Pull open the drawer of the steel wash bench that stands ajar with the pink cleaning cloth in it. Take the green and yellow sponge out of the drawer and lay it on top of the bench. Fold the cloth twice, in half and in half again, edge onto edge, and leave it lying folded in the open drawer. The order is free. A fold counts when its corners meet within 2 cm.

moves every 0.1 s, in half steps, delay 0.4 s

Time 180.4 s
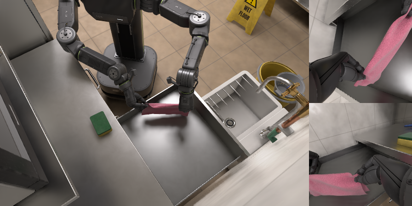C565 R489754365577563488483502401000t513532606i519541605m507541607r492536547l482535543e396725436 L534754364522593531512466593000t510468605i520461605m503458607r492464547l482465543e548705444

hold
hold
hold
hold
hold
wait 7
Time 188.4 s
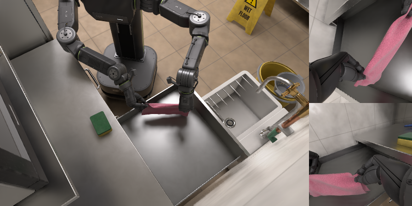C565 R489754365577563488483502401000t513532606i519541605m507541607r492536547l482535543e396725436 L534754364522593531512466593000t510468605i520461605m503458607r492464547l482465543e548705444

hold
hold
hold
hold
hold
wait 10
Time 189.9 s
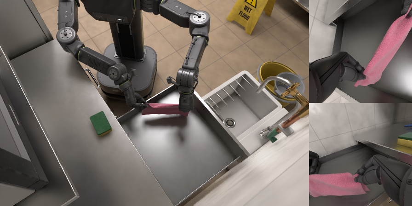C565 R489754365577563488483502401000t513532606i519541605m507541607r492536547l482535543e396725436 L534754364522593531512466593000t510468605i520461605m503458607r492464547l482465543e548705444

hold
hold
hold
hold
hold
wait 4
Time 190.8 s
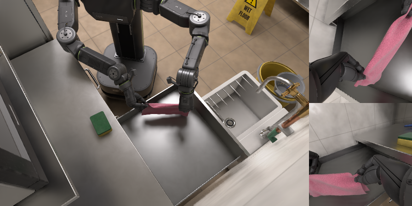C565 R489754365577563488483502401000t513532606i519541605m507541607r492536547l482535543e396725436 L534754364522593531512466593000t510468605i520461605m503458607r492464547l482465543e548705444

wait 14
R497502497 L496504494503502499500
R495508491 L495510487504502500500e477494477
R495514491502500501500 L493516482507502499500
R494518493501500503500 L492520483510502498500
R494518498500500504500 L493522491510502498500
R496520500500500504500 L494526499510502498500
R495522502501500507500 L493528506510502498500
R496524505501500507500 L494528508510500498500
R496518505
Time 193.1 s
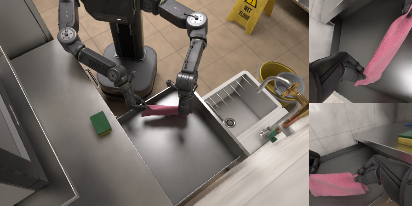C565 R488756363577563488483502401000t513532606i519541605m507541607r492536547l482535543e397725436 L534756362522591534513462592000t510468605i520461605m503458607r492464547l482465543e545705441

L496510505
L498502504
hold
hold
hold
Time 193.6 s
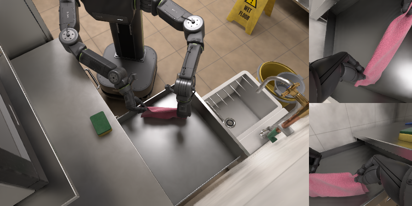C565 R487761363574566489483502401000t513532606i519541605m507541607r492536547l482535543e398727437 L533761362524588540513456589000t510468605i520461605m503458607r492464547l482465543e542706438

hold
hold
hold
hold
hold
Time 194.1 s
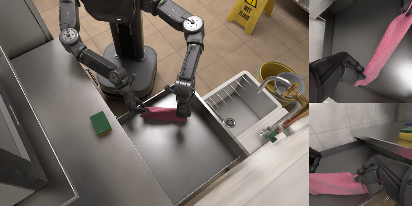C565 R487761363574567489483502401000t513532606i519541605m507541607r492536547l482535543e398727437 L533762362524588541513456589000t510468605i520461605m503458607r492464547l482465543e542706438

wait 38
R496498498500502500500 L497498492500502500500
R496498494 L495496482499504502500
R494498489 L493496475499506502500
R495498487499504497500 L493496475497506501500
R495498491 L495498482
hold
hold
hold
hold
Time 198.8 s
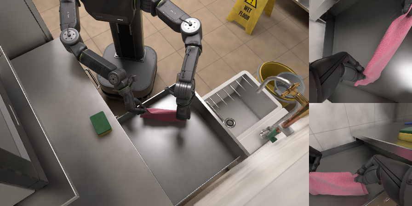C565 R487761361574566488482502402000t513532606i519541605m507541607r492536547l482535543e399727437 L532762359524588540516456588000t510468605i520461605m503458607r492464547l482465543e538707435

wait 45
R498504495498500499500 L497506488494504499500
R495510487496502498500 L493518475486508503500
R495516482494502498500 L493528466477512503500
R495516482494504498500 L492536468472514505500
R497516486494504498500 L492542473464514508500
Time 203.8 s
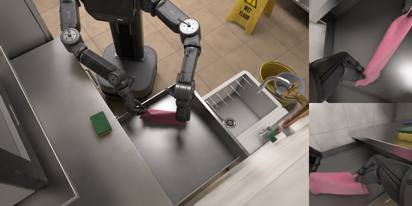C565 R487761360574566487481502402000t513532606i519541605m507541607r492536547l482535543e399727437 L532762357525589539516457589000t510468605i520461605m503458607r492464547l482465543e537707434

R500514491495504496500 L492548479460514511500
R499514493495504496500 L490552478458514512500
R499512493495504496500 L488554477459514513500
R499512493494504498500 L487552470461516514500
R498510495494504498500 L485550463467518512500e496536494
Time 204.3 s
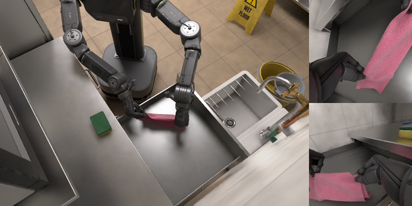C565 R486764357575564484480499402000t513532606i519541605m507541607r492536547l482535543e402729438 L531768350524594522525472593000t510468605i520461605m503458607r492464547l482465543e539711435

R498506495495504496500 L479536447476520509500
R497502497497504497500 L476520435485520504500
R497496497499504497500 L478492436492516503500
R496494498499504497500 L486470448496512500500
R497488501 L498446471497508501500
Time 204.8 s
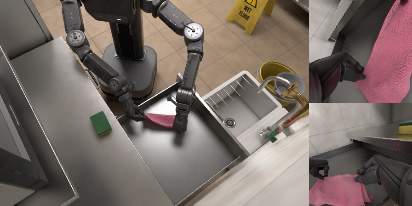C565 R486767355576562480477497403000t513532606i519541605m507541607r492536547l482535543e404732439 L529779343517598496536498593000t510468605i520461605m503458607r492464547l482465543e543717438

R498486506 L507434494
R499486508500498500500 L515442522500496500500
R500488509 L520460544498488499500
R502492512501494503500 L520482559500482500500
R503496514501494503500 L519496567500478500500e562474553
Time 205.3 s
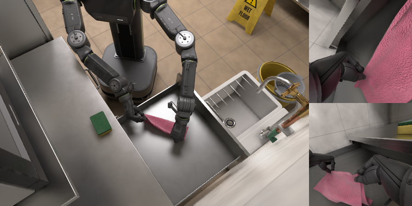C565 R486766353577560478475496403000t513532606i519541605m507541607r492536547l482535543e405732439 L526776332515598490545502589000t510468605i520461605m503458607r492464547l482465543e533721431

R502500516500494504500 L514508567500478500500
R500502515500494504500 L511516566500480500500
R500504515500494504500 L507526564500482500500
R500506515502494505500 L504530561502482501500
R502506516502492505500 L501532557502484501500
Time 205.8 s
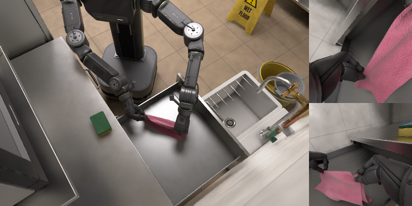C565 R487765355576561480477496403000t513532606i519541605m507541607r492536547l482535543e404731438 L530770341516598491536503593000t510468605i520461605m503458607r492464547l482465543e543716438

R500508515501492507500 L498534554502484501500
R500510515501492507500 L496534550500486500500
R499510513501494507500 L493532545500486500500
R500508511500496504500 L495524533
hold
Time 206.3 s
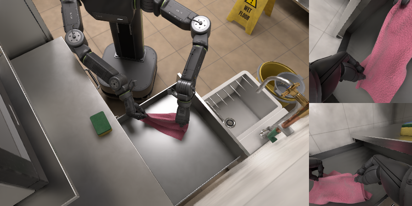C565 R487767357575564484482497402000t513532606i519541605m507541607r492536547l482535543e403730438 L532776352517598493524503597000t510468605i520461605m503458607r492464547l482465543e551715447

hold
hold
hold
hold
hold
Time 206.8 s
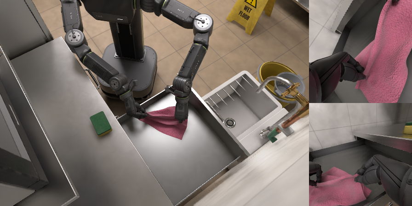C565 R488768359573567486485496401000t513532606i519541605m507541607r492536547l482535543e403730438 L531781359517598494517503598000t510468605i520461605m503458607r492464547l482465543e555716451

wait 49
Lt504481493i498504498m501510494
Lt503491496i500495501m502503496r500501502l500500501
Lt503503499i501489501m502492498r500501504l501502505
Lt503508499i501486500m502488498r500502508l501503505
Lt502510500i500487499m501488499r500501506l501502505
Lt500507500i500492499m500493500l500500503
Li500497500r500500502l500500502
hold
L498488504l500500501
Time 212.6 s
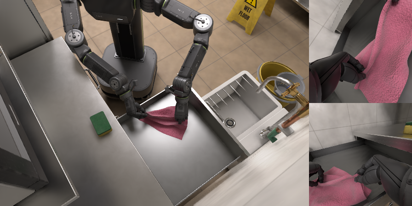C565 R488769359573567486485496401000t513532606i519541605m507541607r492536547l482535543e403730438 L531781359517598495517502598004t513469604i520453606m505452605r492466551l482467546e555716451

L499468502
L497456492501502498500
L496460470505508493500e475482467
L491474446510514487500
R497498501 L490486424514518482500
